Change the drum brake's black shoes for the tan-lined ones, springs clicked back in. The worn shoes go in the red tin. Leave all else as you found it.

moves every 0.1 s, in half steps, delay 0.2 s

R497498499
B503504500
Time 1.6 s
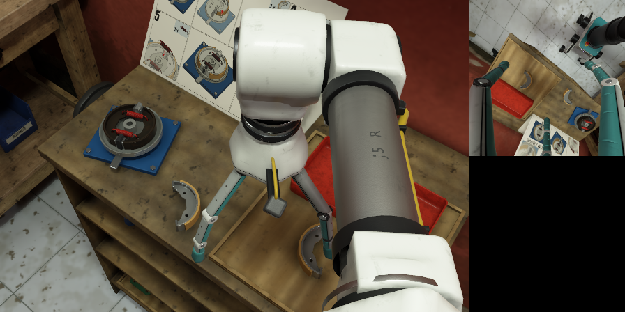C554 R508650334503600499412504548175t500404700i583548700m417548700e510572244

B511515500
B520528500
B527537500
B529540500
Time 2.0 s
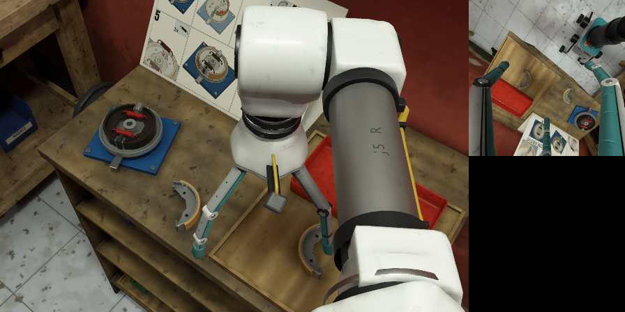C554 R507650337503600499412503548175t500404700i583548700m417548700e509572247

B526535499
B518523500
hold
hold
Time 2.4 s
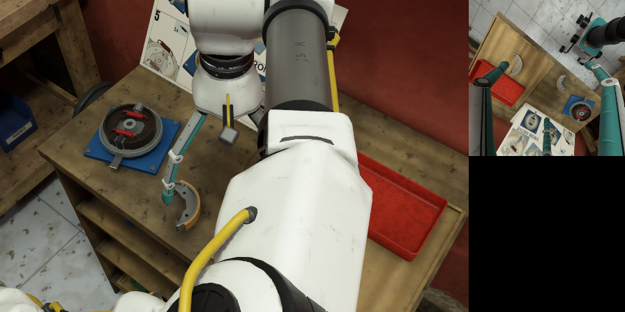C554 R496650357504600498412505548175t500404700i583548700m417548700e500571266

hold
hold
hold
hold
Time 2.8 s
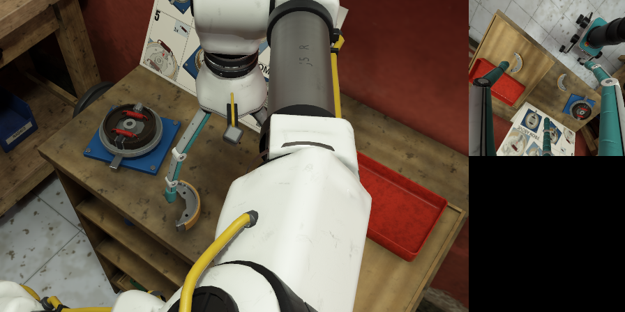C554 R498650356503600499412503548175t500404700i583548700m417548700e501573266

hold
hold
hold
hold
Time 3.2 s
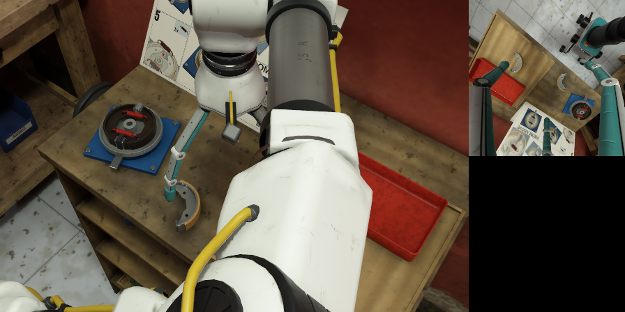C554 R497650357503600499412504548175t500404700i583548700m417548700e500572267

hold
hold
hold
hold
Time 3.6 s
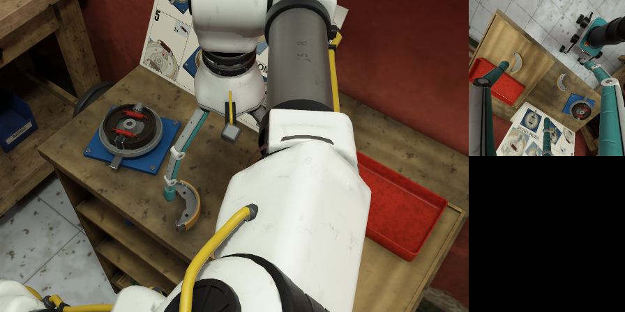C554 R497650357503600499412504548175t500404700i583548700m417548700e500572267

R496498497
R499498494501502502500
R502498487502502504500
R506500481503504505500
R507502476504506507500
R507504471504506511500
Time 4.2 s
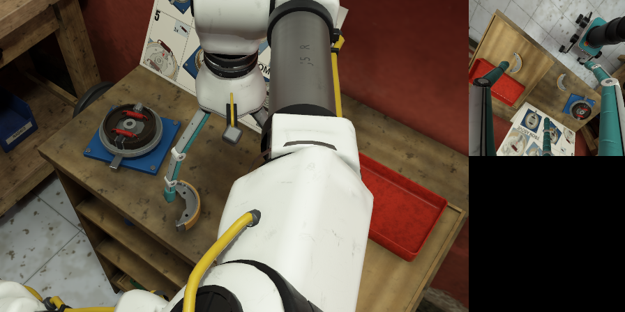C554 R497650356502600499413503549175t500404700i583548700m417548700e500573266

R509506466505506513500
R507510462507506517500e519558448
R504514461508506518500
R498520462507506521500
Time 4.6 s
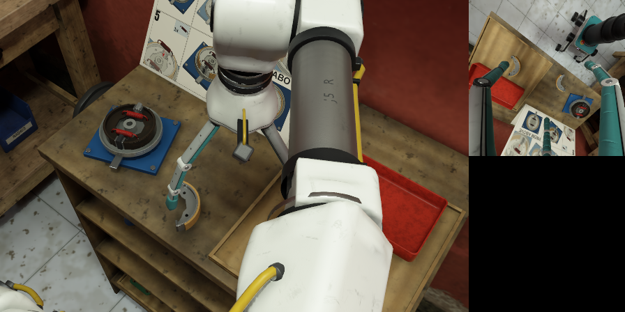C554 R499651352497600502414496551175t500404700i583548700m417548700e503579260

R492526465509504525500
R485530469508500527500
R476534477509496529500
R466536484510492531500e534620479
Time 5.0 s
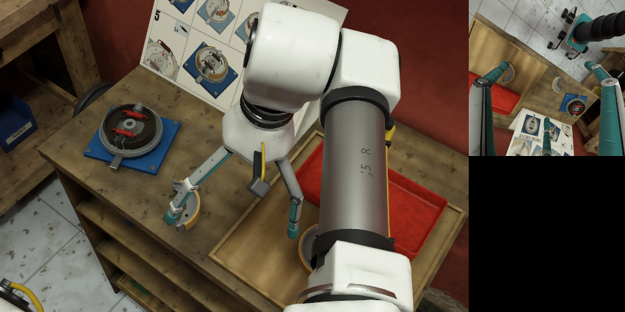C554 R499654346485599507417483554175t500404700i583548700m417548700e506591250

R456538495510488531500e536630491
R449538503510482531500e539638508
R442538516510476531500e539634524
R438534529511472528500e536632544
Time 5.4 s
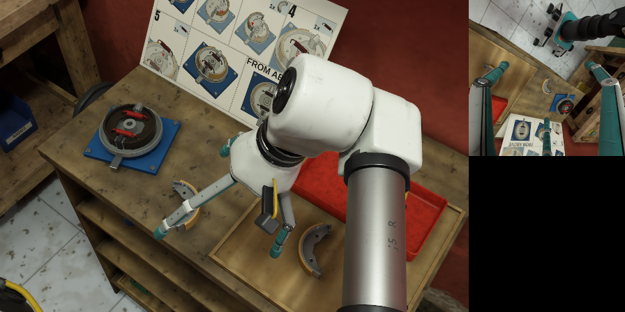C554 R493660343467594512420466549175t500404700i583548700m417548700e512610245

R437532544513470525500e535618560
R438530557515468519500e532604578
R440526574518466513500e529586589
R442526589522464506500e526568602
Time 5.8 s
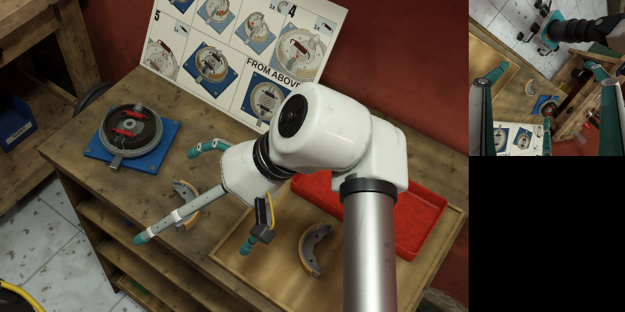C554 R483666346450586512421449535175t500404700i583548700m417548700e518632252

R447522598523466501500e521552609
R448520604523466496500e518534616
R446516610523468492500e514518620
R444514610522466486500e510500622
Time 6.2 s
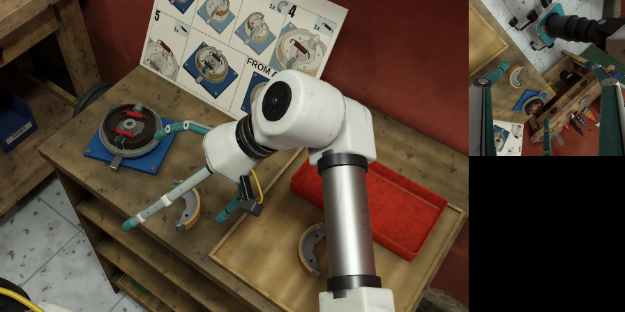C554 R474671360443582511419442513175t500404700i583548700m417548700e523646269

R441510608523466480500e505486621
R440508603521466477500e499472619
R440504599521466475500e494460617
R443502595519468472500e489446613
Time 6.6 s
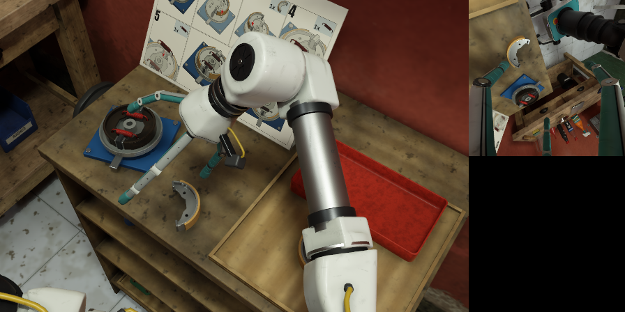C554 R465674378446584510416447489175t500404700i583548700m417548700e525648291

R446500589519468469500e484438604
R453498581517470465500e480430596
R459498575516470464500e474426590
R467496568514472463500e471422580
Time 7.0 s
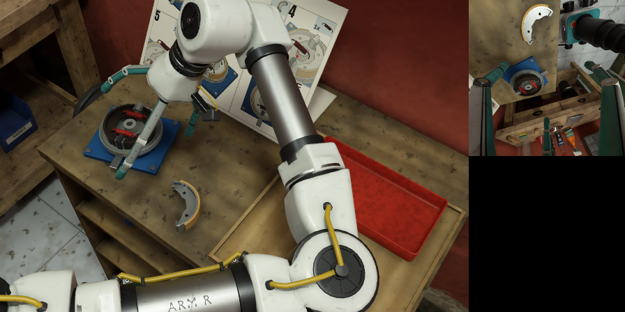C554 R457676394458590509413463467175t500404700i583548700m417548700e523640312

R473494563514474463500e468420570
R481492556512478464500e467422559
R487492551513480465500e464424552
R493490545509482467500e468432541
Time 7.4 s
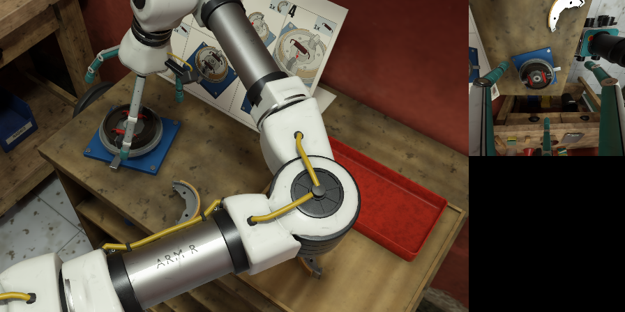C554 R452676407475596511415484450175t500404700i583548700m417548700e518627327

R497488540509484470500e467438536
R500488537508486473500e470442528
R503488530507488476500e471448525
R504488523506490478500e477458517
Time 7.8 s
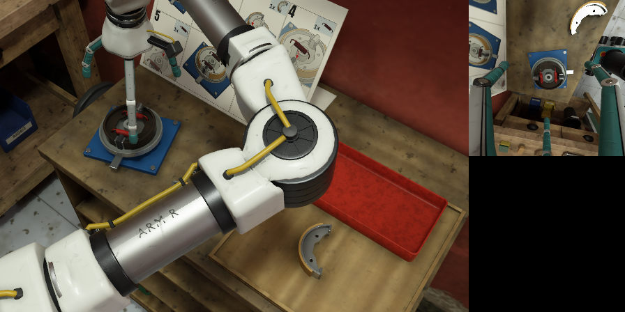C554 R452675415492599515420503441175t500404700i583548700m417548700e512614335

R502490517506494481500e482468512
R502492512504496486500e485480510
R500492509502498492500e491486505
hold
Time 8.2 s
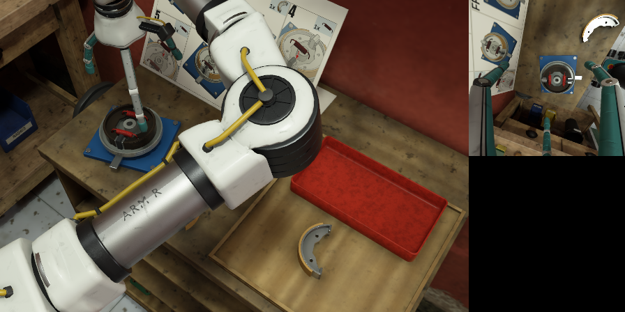C554 R453674420504598518425515436175t500404700i583548700m417548700e507606339

hold
hold
hold
hold
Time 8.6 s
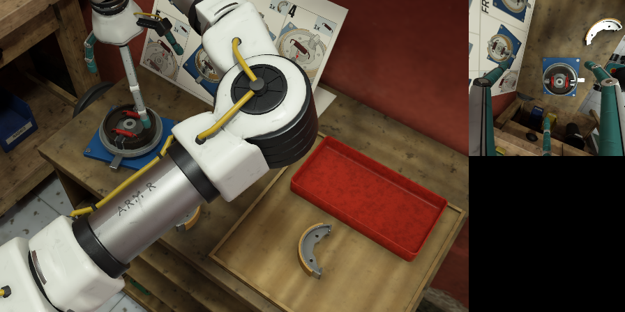C554 R454673421507598519426518435175t500404700i583548700m417548700e506604340

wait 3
R495496498
hold
hold
R495518498t500505500i495497500m505497500
R495544498t500511500i491495500m510495500
R495574498t500512500i490494500m510494500
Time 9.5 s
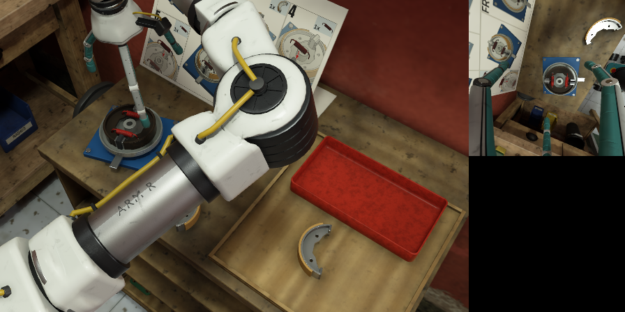C554 R454673421507598519426518436175t500404700i583548700m417548700e506604340

R497586499t500511500i490495500m509495500
R496582497500498500500t500511500i490495500m509494500
R496562497t500511500i491495500m509494500
R496536497t500505501i494496501m506496501
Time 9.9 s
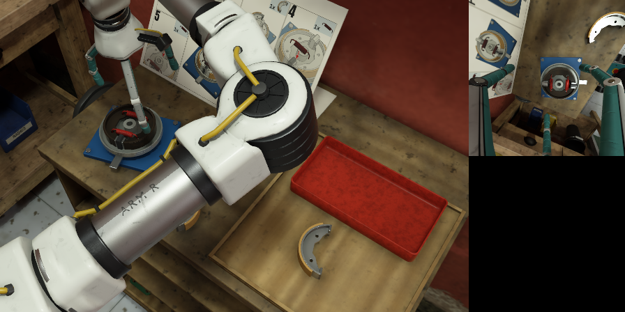C554 R453683421507598519426518435152t500417700i572541700m428541700e507608341

R497516499t500519501i476486501m524487501
R497504499t500502500i499499500m502500500
Rt500514500i484490500m517491500
Rt500491499i512507499m489506499
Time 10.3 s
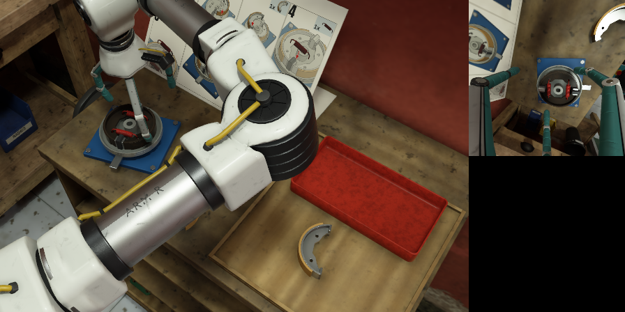C554 R453691421507598519426518435124t500430701i558534701m441534701e508613342

Rm492504499
Rt500501499i494497499m491505499
Rt500526500i478487500m487507499
Rt500525500i478487500m489506499
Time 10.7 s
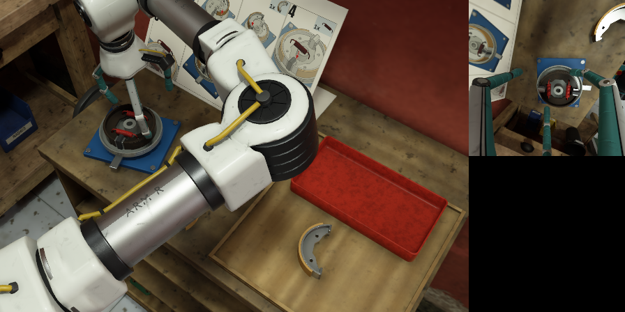C554 R453691421507598519426518435122t500431700i558534701m443533701e508613342

Rt500519501i483490501m490506500
Rt500516501i484491500
Rt500515501i485491500
Rt500516500i484491499
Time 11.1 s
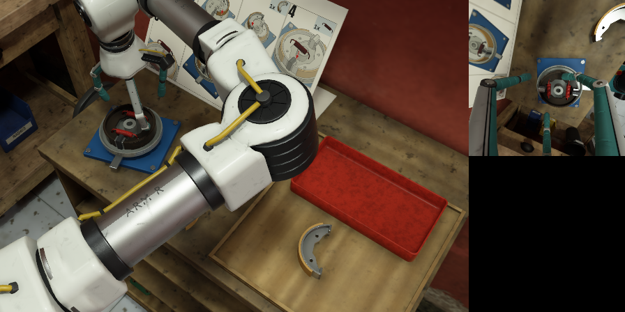C554 R453691421507598519426518435098t500457700i536520701m430540700e508613342

Rt500516499i486492499
Rt500516499
Rt500512498
Rt500506499
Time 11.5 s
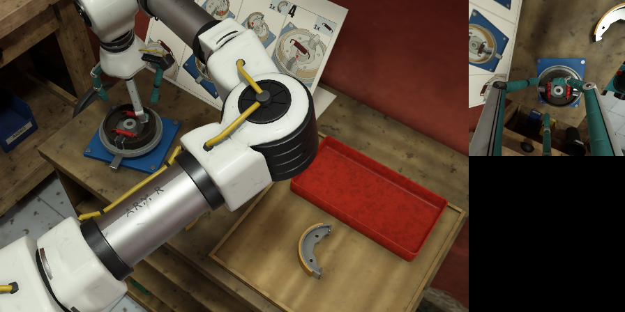C554 R453691421507598519426518435070t500477701i516509700m429541700e508613342

hold
hold
R493510499
R488520500502502499500
R488530500
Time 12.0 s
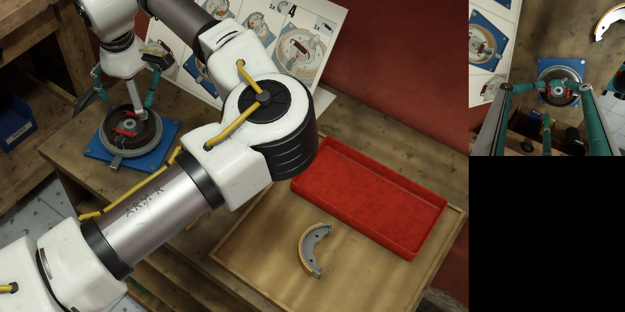C554 R453691421507598519426518435058t500489699i511506700m429541700e508613342

R490532499
R495528498
R496522497e499508503
R497512499
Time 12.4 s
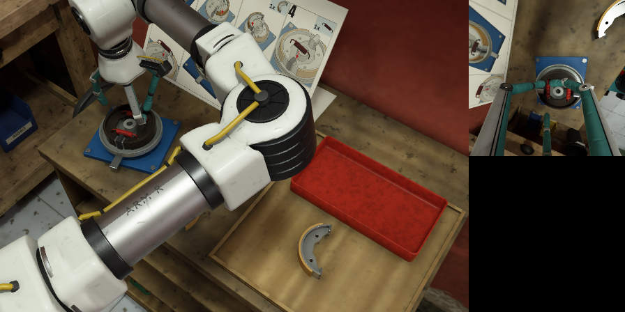C554 R452695421508598520426519436058t500489699i511506700m429541700e507614343

hold
Ri501501500
Ri501502500
Ri502503500
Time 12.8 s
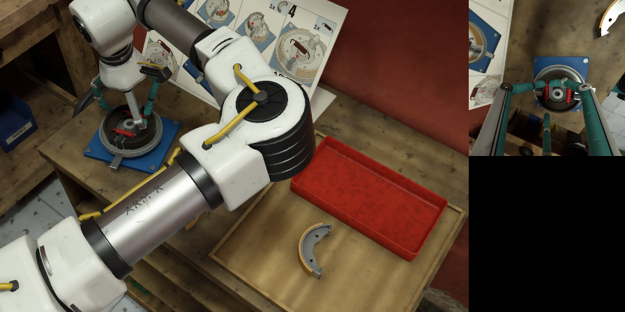C554 R452698421508598520426519436058t500489699i511506699m429541700e507615343

Ri502504501
Rt500511499i488495499
Rt500513499i488495501
Rt500514498
Rt500516495i487492498
Rt500517493i485489495
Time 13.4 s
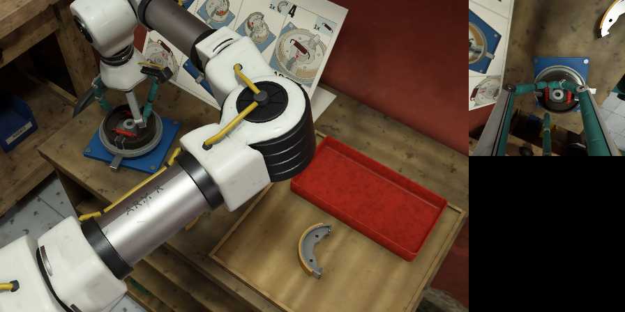C554 R452698421508598520426519436051t500494701i506505700m429541700e507615343

Rt500515492i484488491
Rt500513493i487488492
Rt500511494i490488493
Rt500512493i490487492
Rt500513493
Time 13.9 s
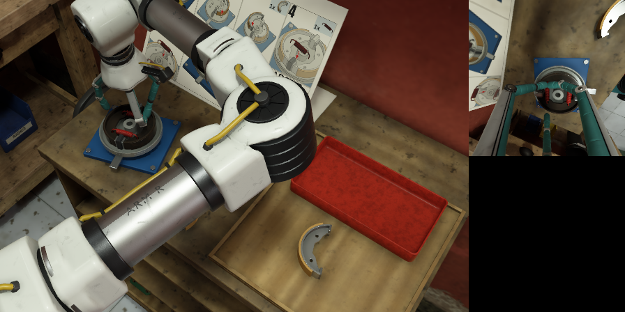C554 R452698421508598520426519436049t500495699i504504699m429541700e507615343

Rt500515493i489486492
Rt500516494i487485492
hold
hold
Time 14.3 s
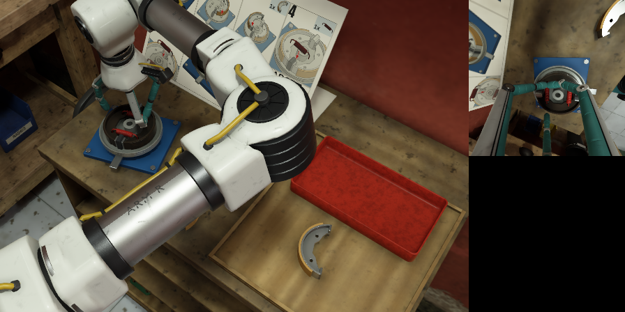C554 R452699421508598520426519436049t500495698i505503698m429541700e507615343

R490496499
R487496501
R485494501
R483494502
R481494503
R485496501
hold
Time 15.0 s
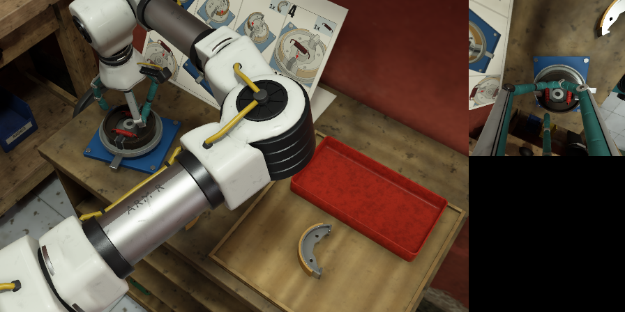C554 R451698421508598520426519436050t500495698i505502698m429541700e507615344

hold
R489496501
R493496499t500504501i495500500
R497494499t500505501i493500500
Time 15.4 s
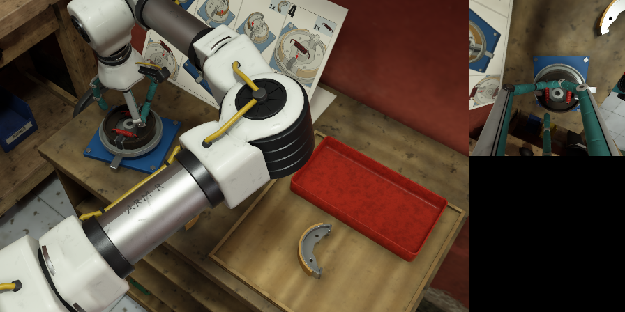C554 R451698421508598520426519436050t500494698i506502698m429541700e506615345

R499494498t500508500i490500499
R499498498t500510497i488498497
Rt500511495i486496495
Rt500509494i485493492
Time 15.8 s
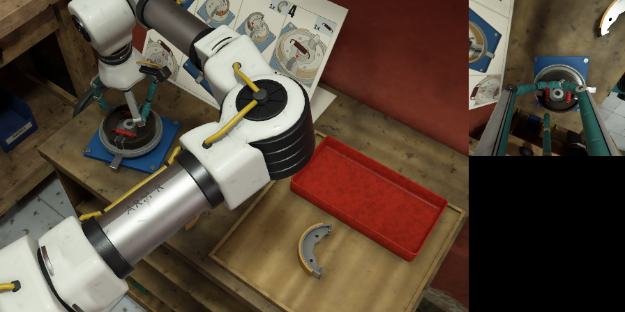C554 R452698421508598520426519436050t500495701i505504700m429541700e507615344

R495498498
hold
hold
Rt500487502i508505500
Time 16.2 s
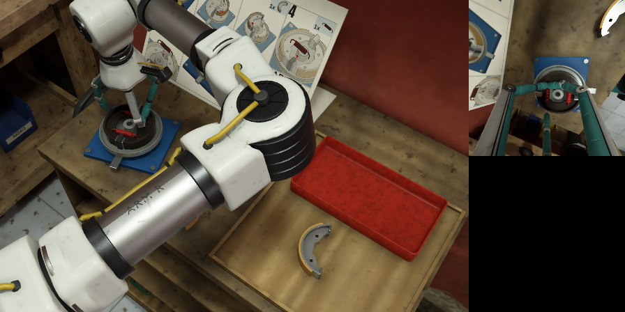C554 R452698421508598520426519436049t500496698i504505699m429541700e507615344

Rt500484502i511506499
Rt500484502
Rt500487501i508505500
Rt500489502i501501501
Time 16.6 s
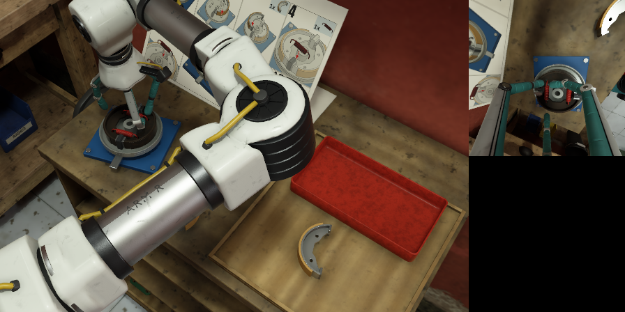C554 R451698421508598520426519436062t500485699i511509698m429541700e507615344

Ri498499501
Rt500493504i496498501
Rt500496504
Rt500499504
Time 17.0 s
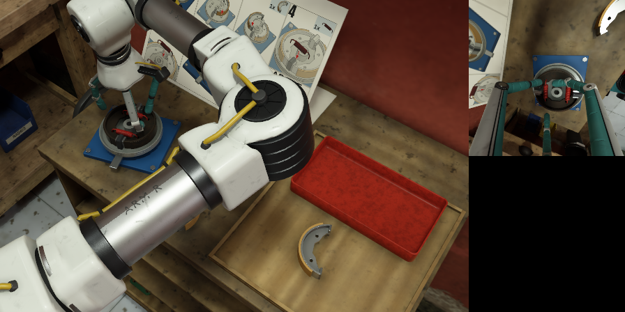C554 R451698421507598520426519435066t500481699i514511699m429541700e507615344

Rt500500503
Rt500500501
Rt500498498
Rt500494497
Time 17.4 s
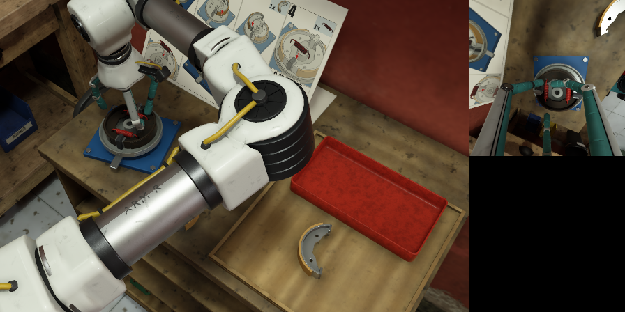C554 R451698421508598520426519436062t500486702i512510699m429541700e507615344

Rt500493497
R497498499502500499500t500492497
R495498498507500496500t500493499
R492498498515502494500t500495502
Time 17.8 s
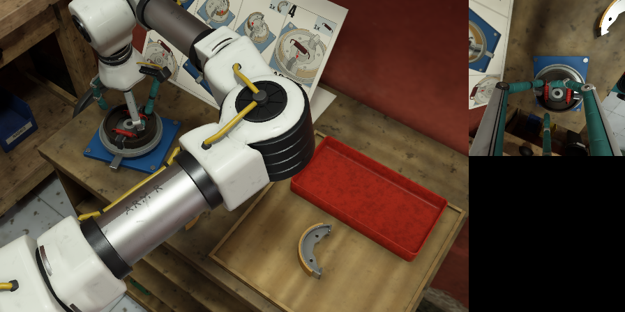C554 R451698421508598520426519436063t500484698i512510699m429541700e507615344

R489498497521504493500t500499505
R486500496526504490500t500499504
R485504497526504490500
R485506497525502491500t500498501
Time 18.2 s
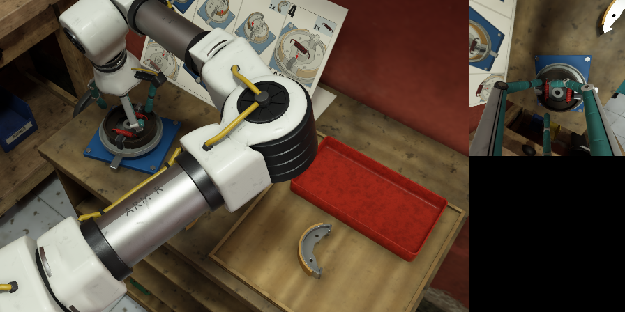C554 R451698421511595528426527439064t500482700i512510699m429541700e508614342

R487504498519502494500t500498502
R492502498513500495500t500498502
Rt500498502i498502499
Rt500498502i497503499
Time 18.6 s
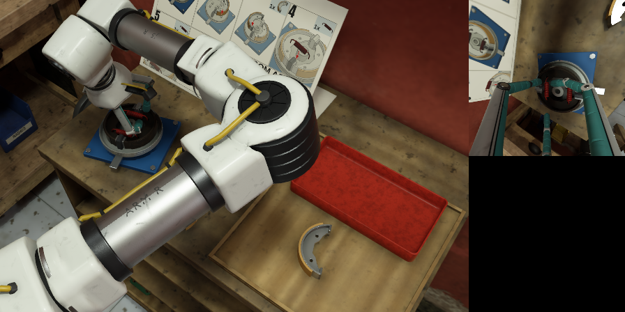C554 R449699421516590540426538444065t500481702i512508699m429541700e508613342

Ri496504499
Rt500497502i495506500
Ri494507500
Rt500505496i491501501
Rt500506496i489498502
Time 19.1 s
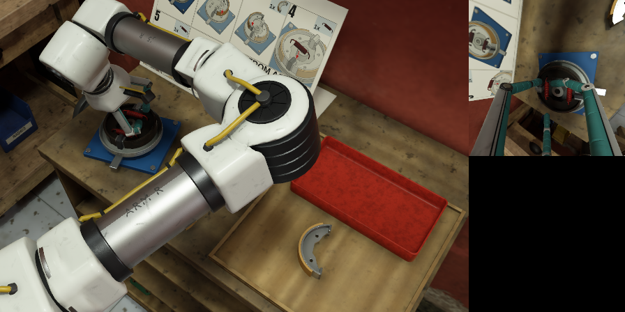C554 R449699421517589542427540445064t500482703i512509699m429541700e508613341

Rt500507495i490496502
Rt500505498i491494500
Rt500506499i493494497
Rt500507500i497495496
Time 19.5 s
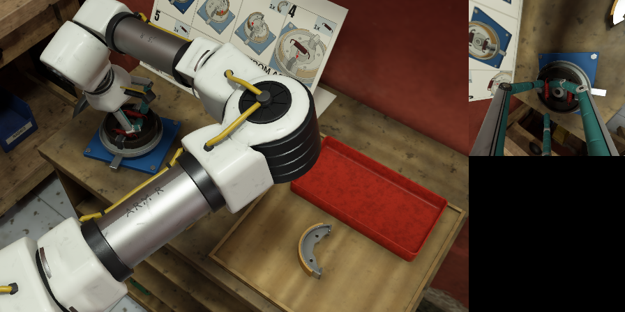C554 R449699421517589542427540445058t500487699i508507702m429541700e508613341

Rt500509499i505499497
Rt500510498i509500497
Ri509500497
Rt500507497i504498496
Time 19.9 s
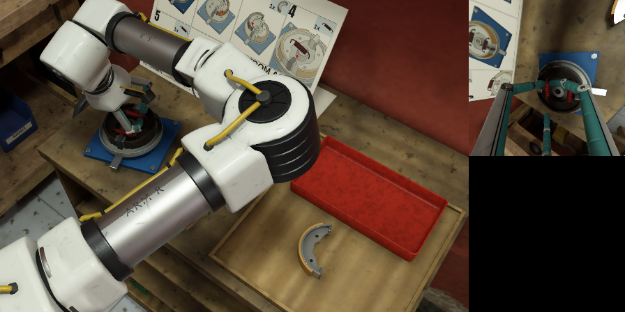C554 R449699422517589542427540445058t500490700i511507701m429541700e508613342

Rt500505497i497496498
Rt500503497i491494500
Rt500501497i491496502
Ri490498502
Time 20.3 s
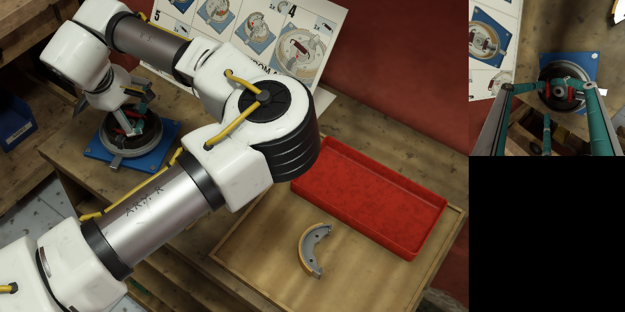C554 R449699422517589542427540445059t500491699i515507697m429541700e508613342

Rt500502499i489499502
Rt500502501i488498500
R497496499t500502503i488497497
R496494500t500502504i491497495
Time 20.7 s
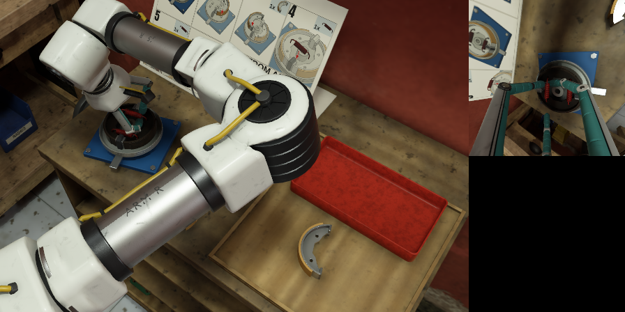C554 R449699421517589542427540445057t500489698i509506702m429541700e508613342

R496492500i499500497
R496492500
hold
Rt500499496i501499498
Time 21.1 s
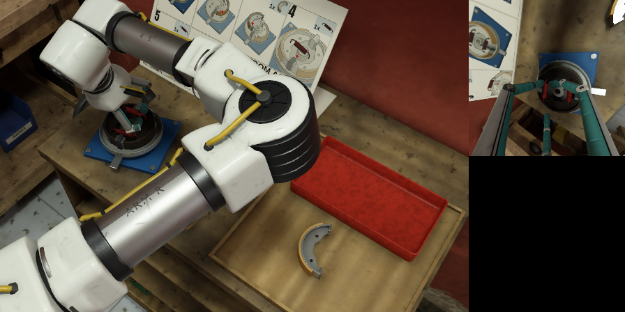C554 R449698421517589542427540444057t500488703i509506701m429541700e508613341

Rt500493497i500499497
R497498499t500493497i500498497
Rt500498498i499499498
Rt500504499i499500500
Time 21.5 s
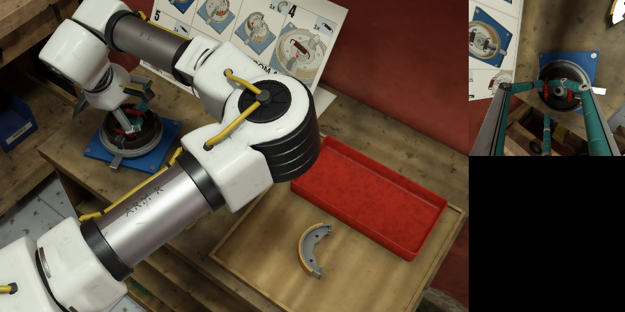C554 R449698421517589542427540445060t500485700i510505698m429541700e508612341

Rt500506501i500501502
hold
Rt500503501i504503502
Rt500504500
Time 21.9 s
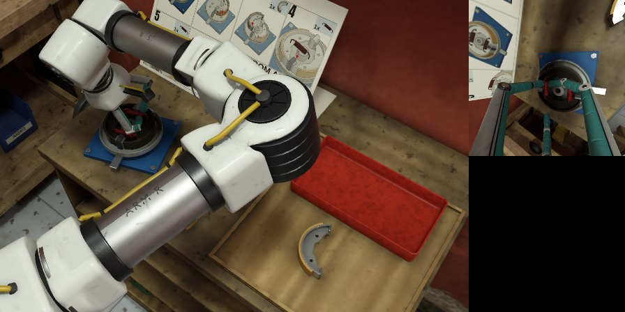C554 R449698421517589542427540445058t500487699i509505699m429541700e508612341

Rt500505499i503502500
Rt500506499
Rt500506498
hold
